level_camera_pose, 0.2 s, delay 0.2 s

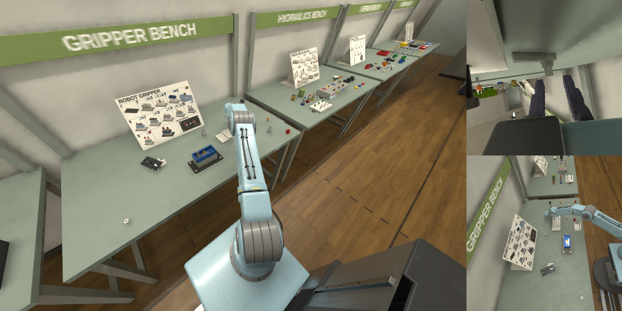R 43 612 959, 30 62 73, -92 -1 38, 28. Base. Camera 663, 0 73 68, 100 0 0
R511653490530562573408499538028 B500500500

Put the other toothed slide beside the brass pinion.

R512656494530562572408499539028
